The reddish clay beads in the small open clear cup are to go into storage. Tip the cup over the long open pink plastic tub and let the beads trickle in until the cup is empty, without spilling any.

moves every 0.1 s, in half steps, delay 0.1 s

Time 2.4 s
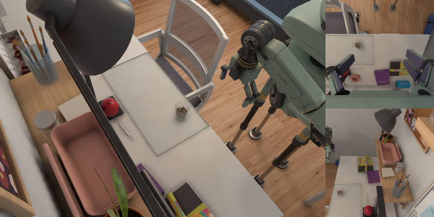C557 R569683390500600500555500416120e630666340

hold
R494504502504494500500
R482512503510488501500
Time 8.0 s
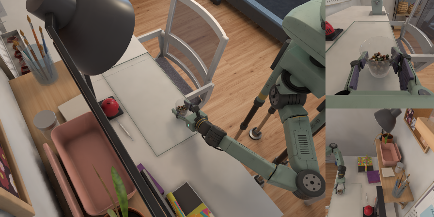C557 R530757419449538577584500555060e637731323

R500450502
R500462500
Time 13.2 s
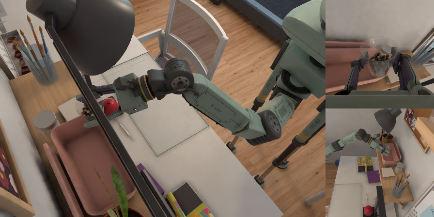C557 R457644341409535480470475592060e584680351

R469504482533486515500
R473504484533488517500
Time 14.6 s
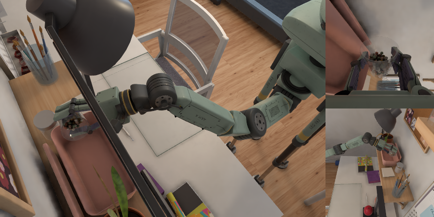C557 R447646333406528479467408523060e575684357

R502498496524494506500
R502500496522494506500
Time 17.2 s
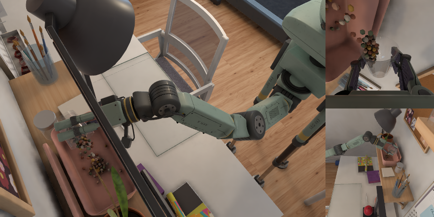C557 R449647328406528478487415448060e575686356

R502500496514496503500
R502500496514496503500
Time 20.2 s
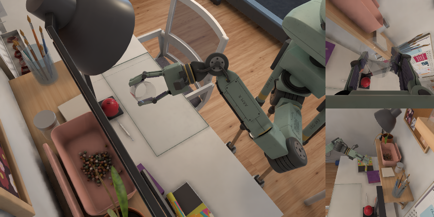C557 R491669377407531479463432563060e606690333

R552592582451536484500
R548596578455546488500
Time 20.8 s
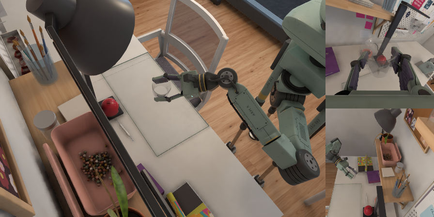C557 R505696398407535510499471596060e616699327

R542596557474572504500
R542600553477572506500
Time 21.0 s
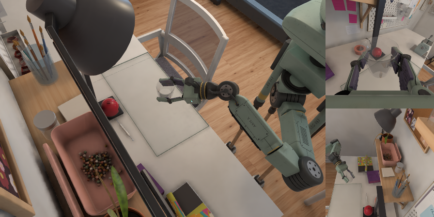C557 R509706405411536529523481595060e622707325

R546604550481568509500
R549608546485562509500
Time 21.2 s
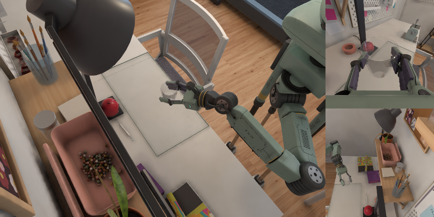C557 R515720411423537552553492585060e629719323

R549608538489550507500
R548608532492538505500
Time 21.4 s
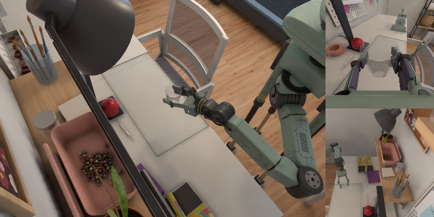C557 R519728414430537561565496576060e630724323

R542598525494524504500
R535584519
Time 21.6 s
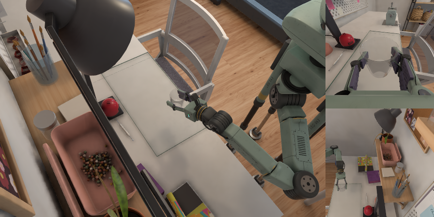C557 R525742418438537569574500567060e635738324

R529568510498504500500
R526560506
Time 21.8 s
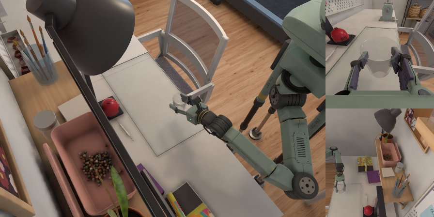C557 R528749420439537570575500566060e638743326

R514550501
R506544500500500498500
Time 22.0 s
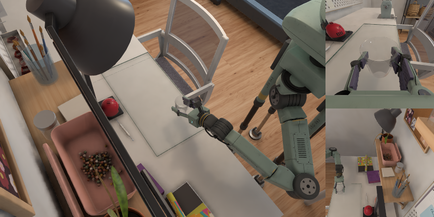C557 R530753420439537570575500566060e640745326

R500538498
R500528498
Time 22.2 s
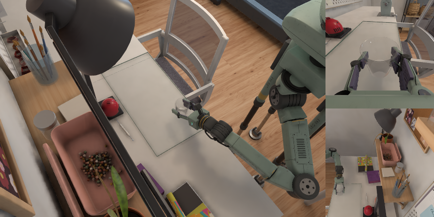C557 R530758420439538570575500566060e641747327

R500518498
R500512498
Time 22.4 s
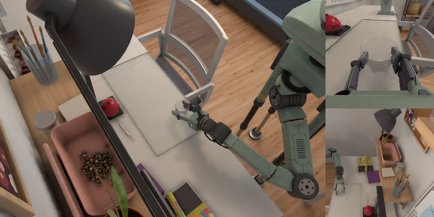C557 R530761420439538570575500566060e642749328

hold
R500504500
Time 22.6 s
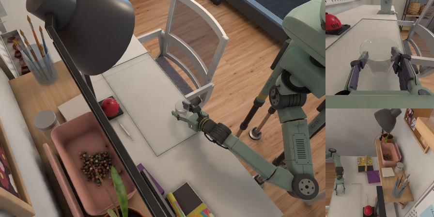C557 R530761419439538570575500566060e642749328

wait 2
R500504500500500498529
hold
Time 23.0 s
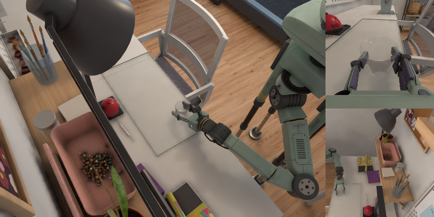C557 R530761419439538570575500566060e642749328

hold
hold
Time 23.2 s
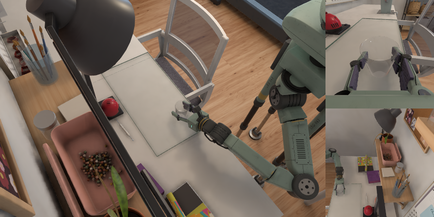C557 R530762419439538570575500566064e642749328

hold
hold
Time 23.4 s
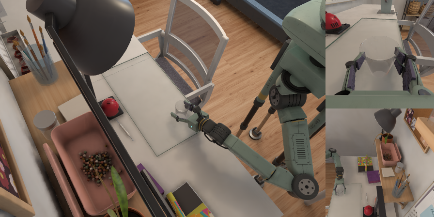C557 R530762419439538570575500566083e642749328

hold
hold
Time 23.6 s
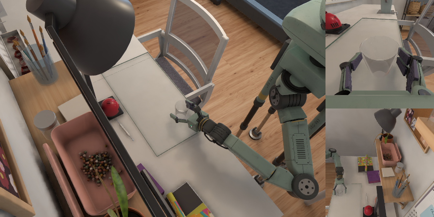C557 R530762419439538570575500566089e642749328

R504498494500500500530
R513494483
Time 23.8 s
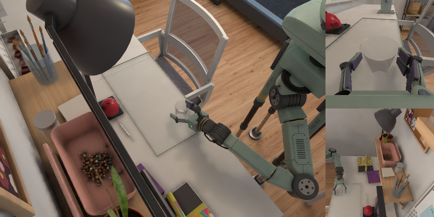C557 R530762419439538570575500566090e642749328

R526486470
R538474455
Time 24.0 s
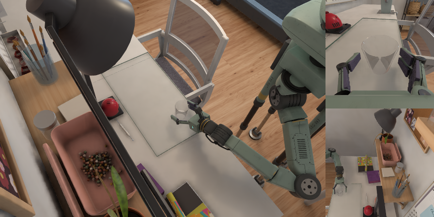C557 R533761416439538570575500566105e647749328

R544460447
R546444445
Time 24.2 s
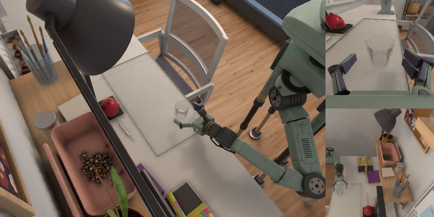C557 R537757410439538570575500566120e655748329

R544434453
R535432463
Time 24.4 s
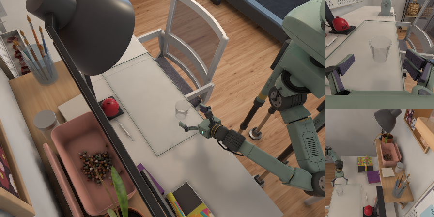C557 R542750405439538569575500566119e662747330

R524440474
R515452481
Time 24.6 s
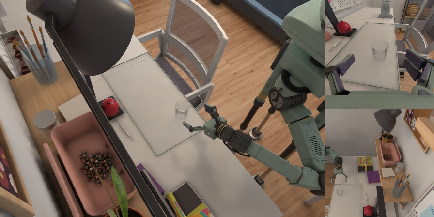C557 R544744402439538569575500566119e663746330

R509470491
R502486496
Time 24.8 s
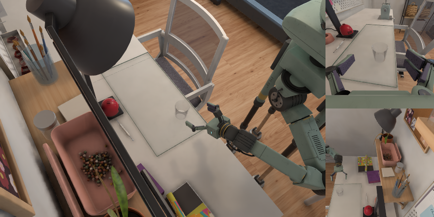C557 R546740401439538569575500566119e665744330

hold
hold
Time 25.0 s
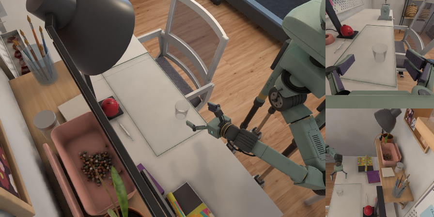C557 R546739401439538570575500566119e665743330

hold
hold
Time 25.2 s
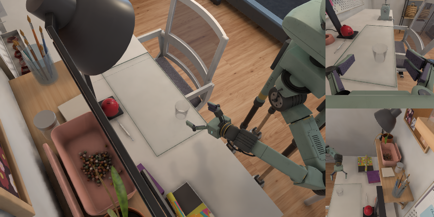C557 R546739401439538570575500566119e665743330

hold
hold
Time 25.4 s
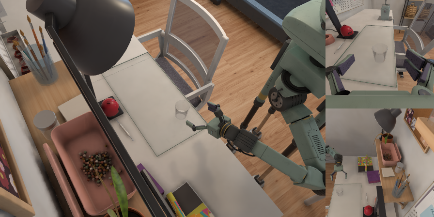C557 R546739401439538570575500566119e665743330

hold
hold
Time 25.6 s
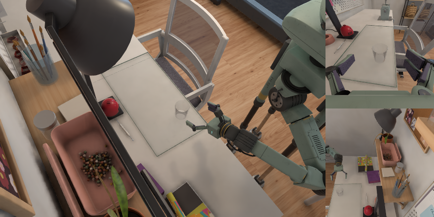C557 R546739401439538570575500566119e665743330

hold
hold
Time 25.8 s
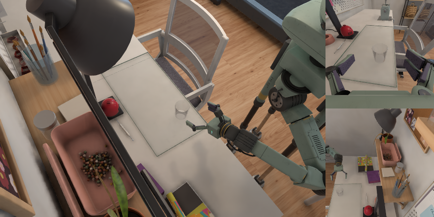C557 R546739401439538570575500566119e665743330

done
